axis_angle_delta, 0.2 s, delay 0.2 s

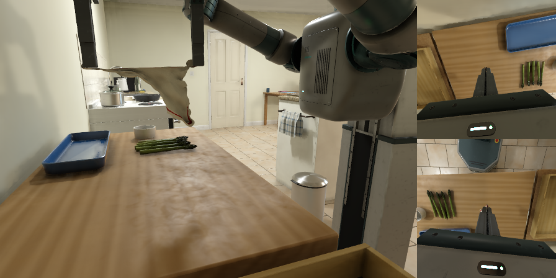R 501 177 271, 0 0 -100, -2 100 0, 2. L 713 219 269, 0 0 -100, 20 -98 0, 2. Base. Camera 539 742 235, -10 -96 -24, -99 11 -2

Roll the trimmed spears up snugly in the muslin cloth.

right position: -0.6 -0.1 -0.1; rotation: -0.49 0.74 0.46 0.1; gripper: 0.3
left position: 0.5 0.1 0.0; rotation: -0.16 -0.90 0.41 0.1; gripper: 0.0
base: 0.0 0.0 0.0
